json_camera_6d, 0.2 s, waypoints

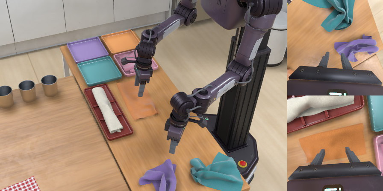R -22 -31 1963, -16 77 61, -21 -63 75, 68. L 115 193 1648, -9 79 61, -32 55 -77, 38. Base. Camera 1339, 3 -74 -67
{"right": {"position": [-0.022, -0.031, 1.963], "rotation": [-0.965, 0.009, -0.263, -0.209, -0.633, 0.745], "gripper": 0.068}, "left": {"position": [0.115, 0.193, 1.648], "rotation": [0.942, 0.268, -0.203, -0.323, 0.555, -0.767], "gripper": 0.038}, "base": [0.000, 0.000, 0.000]}

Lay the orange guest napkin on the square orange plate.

{"right": {"position": [-0.026, -0.012, 1.966], "rotation": [-0.939, 0.160, -0.304, -0.334, -0.633, 0.698], "gripper": 0.068}, "left": {"position": [0.113, 0.228, 1.650], "rotation": [0.971, 0.180, -0.157, -0.237, 0.639, -0.732], "gripper": 0.038}, "base": [0.000, 0.000, 0.000]}
